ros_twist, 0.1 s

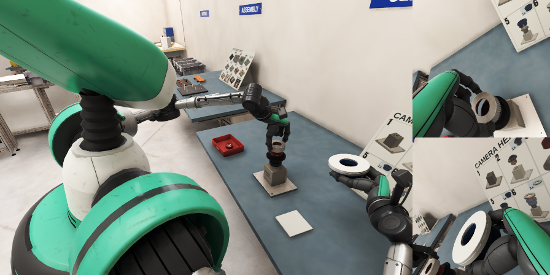R 580 -205 187, 19 97 -18, 98 -20 -8, 68, tips 17 13 125, 25 89 126, 4 103 125, -12 103 122, -28 101 104. L 585 23 174, -1 -1 -100, -100 9 1, 32, tips 15 -14 124, 15 -78 125, 7 -45 62, -10 -43 56, -22 -42 51. Base. Camera 18 -399 596, 47 73 -49, 81 -58 -8

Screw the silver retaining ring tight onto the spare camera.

right_twist: {linear: {x: 0.000, y: 0.000, z: 0.000}, angular: {x: 0.00, y: 0.00, z: 0.00}}
right_gripper: {position: 0.053}
right_thumb: {thumb_x: 0.000, thumb_y: 0.000, thumb_z: 0.000}
right_index: {index_x: 0.000, index_y: 0.000, index_z: 0.000}
right_middle: {middle_x: 0.000, middle_y: 0.000, middle_z: 0.000}
right_ring: {ring_x: 0.000, ring_y: 0.000, ring_z: 0.000}
right_little: {little_x: 0.000, little_y: 0.000, little_z: 0.000}
left_twist: {linear: {x: -0.005, y: 0.001, z: -0.014}, angular: {x: 0.00, y: 0.00, z: 0.00}}
left_gripper: {position: 0.017}
left_thumb: {thumb_x: 0.000, thumb_y: 0.000, thumb_z: 0.000}
left_index: {index_x: 0.000, index_y: 0.000, index_z: 0.000}
left_middle: {middle_x: 0.000, middle_y: 0.000, middle_z: 0.000}
left_ring: {ring_x: 0.000, ring_y: 0.000, ring_z: 0.000}
left_little: {little_x: 0.000, little_y: 0.000, little_z: 0.000}
cmd_vel: {linear: {x: 0.000, y: 0.000}, angular: {z: 0.00}}
